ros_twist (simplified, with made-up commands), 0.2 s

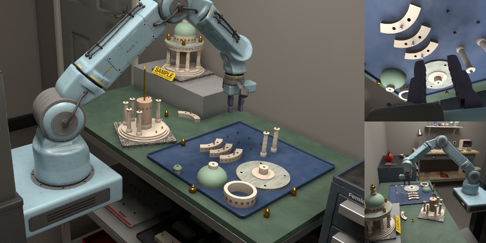R 628 -83 149, -1 -5 -100, 97 -26 0, 28. Camera -429 -1001 729, 61 67 -42, 75 -66 5

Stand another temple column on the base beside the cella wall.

twist: {linear: {x: 0.102, y: -0.233, z: -0.019}, angular: {x: 0.09, y: -0.04, z: 0.00}}
gripper: {position: 0.028}
